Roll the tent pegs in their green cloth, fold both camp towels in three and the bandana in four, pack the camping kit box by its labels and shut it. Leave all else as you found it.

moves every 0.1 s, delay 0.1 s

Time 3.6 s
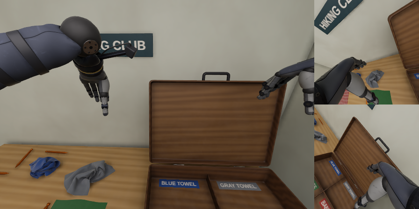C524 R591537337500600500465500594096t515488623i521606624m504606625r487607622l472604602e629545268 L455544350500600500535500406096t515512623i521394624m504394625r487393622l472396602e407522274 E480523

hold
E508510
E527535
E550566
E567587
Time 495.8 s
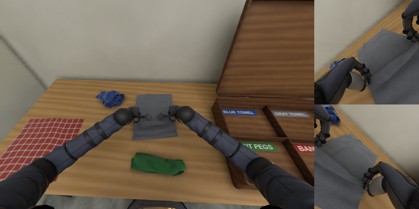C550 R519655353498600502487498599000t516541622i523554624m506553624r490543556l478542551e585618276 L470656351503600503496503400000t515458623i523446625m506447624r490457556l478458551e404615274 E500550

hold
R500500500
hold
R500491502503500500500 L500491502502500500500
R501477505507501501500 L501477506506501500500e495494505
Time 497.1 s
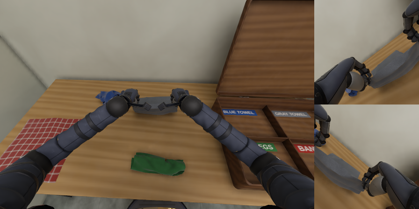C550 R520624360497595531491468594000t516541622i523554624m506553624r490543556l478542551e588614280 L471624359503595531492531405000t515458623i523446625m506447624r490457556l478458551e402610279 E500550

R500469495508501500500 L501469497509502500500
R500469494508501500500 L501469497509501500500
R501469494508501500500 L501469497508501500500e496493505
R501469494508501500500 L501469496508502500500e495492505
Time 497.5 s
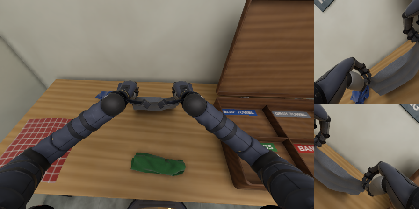C550 R521610358497590543492457590000t516541622i523554624m506553624r490543556l478542551e589613281 L471610359504590543490543410000t515458623i523446625m506447624r490457556l478458551e400607281 E500550

R502469495508502499500 L501470496508502500500e496493504
R501469494508502499500 L501469497508501500500e498494505
R500469494508501500500 L501469497508501499500e499494505
R501469494508501500500 L502469496508501499500e499494505
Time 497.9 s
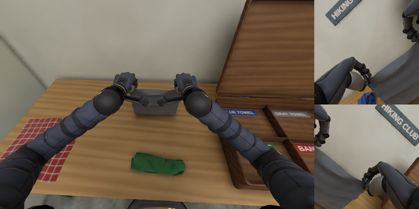C550 R521596356499584554494446584000t516541622i523554624m506553624r490543556l478542551e588611283 L472597358506584554489554417000t515458623i523446625m506447624r490457556l478458551e399604283 E500550

R501477496506501500500 L501477497506501500500
hold
hold
hold
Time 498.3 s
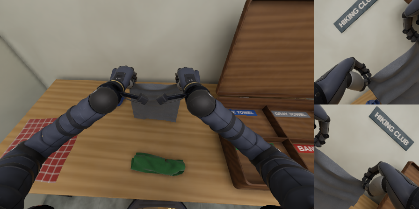C550 R522591355499581558495442581000t516541622i523554624m506553624r490543556l478542551e588610285 L472591357506581558488558420000t515458623i523446625m506447624r490457556l478458551e399603284 E500550

R500500500 L500500500
hold
R500499499
hold
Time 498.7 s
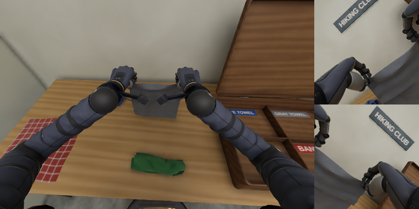C550 R522591355499581558495442581000t516541622i523554624m506553624r490543556l478542551e588610285 L472591357506581558488558420000t515458623i523446625m506447624r490457556l478458551e398603284 E500550

hold
hold
hold
hold
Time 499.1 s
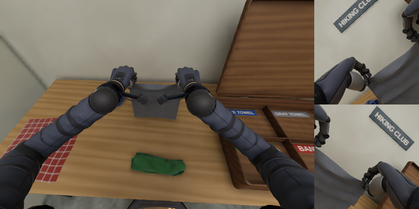C550 R522590355499581558495442581000t516541622i523554624m506553624r490543556l478542551e588610285 L472591357506581558488558420000t515458623i523446625m506447624r490457556l478458551e399603284 E500550

hold
hold
hold
hold
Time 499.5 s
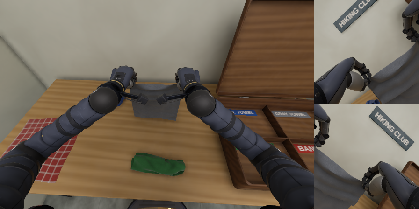C550 R522591355499581558495442581000t516541622i523554624m506553624r490543556l478542551e588610285 L472591357506581558488558420000t515458623i523446625m506447624r490457556l478458551e399603284 E500550

hold
hold
hold
R500501500 L500501501
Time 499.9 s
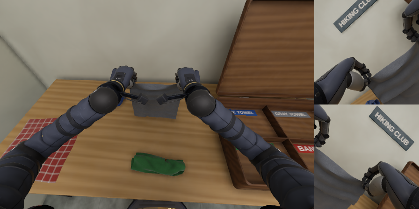C550 R522591355499581558495442581000t516541622i523554624m506553624r490543556l478542551e588610285 L472591357506581558488558420000t515458623i523446625m506447624r490457556l478458551e399603284 E500550

R500506503 L500506504
R500511507 L501511506
R501513509 L501514508
R501515510 L501515509
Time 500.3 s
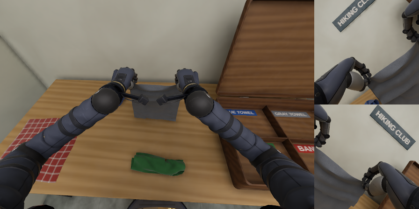C550 R522595358499581558495442581000t516541622i523554624m506553624r490543556l478542551e588611283 L472595360506581558488558420000t515458623i523446625m506447624r490457556l478458551e399605282 E500550

R501518513 L500518514
R501521518499500500500e502501498 L500520518499500500500
R501522521e501500500 L501522521
R501522521499500500500e499501500 L501523522499500500500
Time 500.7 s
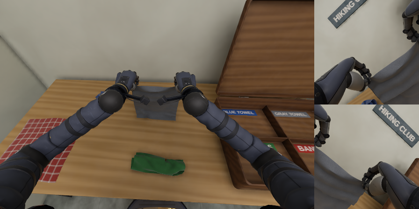C550 R522603365499582557495443582000t516541622i523555624m506553624r490543556l478542551e589612282 L472603367506582557488557419000t515458623i523446625m506447624r490457556l478458551e401607282 E500550

R501522520498500500500 L501523521498500500500
R501522520 L501522520
R501521521499500501500 L501521521499500500500
R501521522499500501500 L501521521499500500500
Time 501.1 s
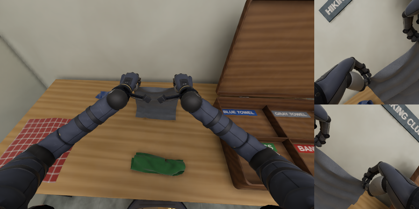C550 R522613374499583555495445583000t516541622i523554624m506553624r490543556l478542551e587613282 L473614376506583555488555417000t515458623i523446625m506447624r490457556l478458551e404608283 E500550

R501520523499500500500 L501520522499500500500e508499507
R501520523498500500500 L501520523499500500500
R501520522 L501519523499500500500
R501519522499500500500 L500519522498500500500
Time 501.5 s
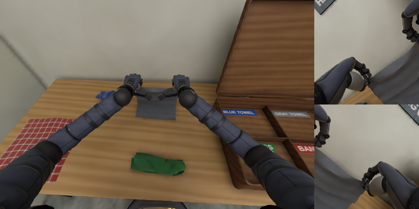C550 R523622384499585553495447585000t516541622i523554624m506553624r490543556l478542551e584612285 L473623386506585553488553416000t515458623i523446625m506447624r490457556l478458551e408608286 E500550

R501516522499500500500 L501517522
R502514522499500500500e493494511 L501514522499500500500
R501513522499500500500 L501512522499500500500
R501512523499500500500 L501512522499500500500
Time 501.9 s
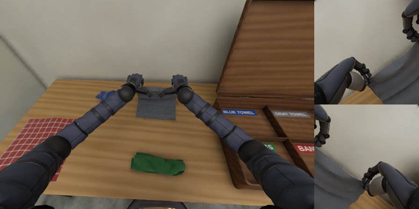C550 R523629394499586551495449586000t516541622i523554624m506553624r490543556l478542551e580610289 L474629396506586551488551415000t515458623i523446625m506447624r490457556l478458551e414607291 E500550

R501513522498500501500 L501512522499500500500
R501511520 L501512521499500500500
R501507512 L500507513499500500500
R500502504
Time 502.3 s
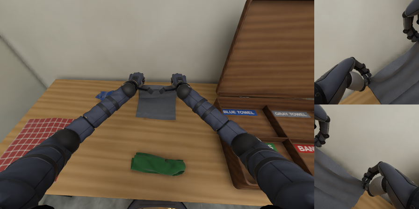C550 R523634402499587549495451587000t516541622i523554624m506553624r490543556l478542551e575609293 L474634404506587549487549414000t515458623i523446625m506447624r490457556l478458551e420605295 E500550

L500499499
hold
hold
hold
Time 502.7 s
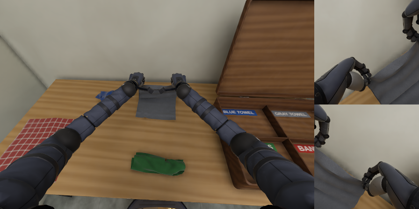C550 R524634402499587550495450587000t516541622i523554624m506553624r490543556l478542551e575609293 L474634405506587549487550414000t515458623i523446625m506447624r490457556l478458551e420605295 E500550

hold
hold
hold
R499501495 L499501496
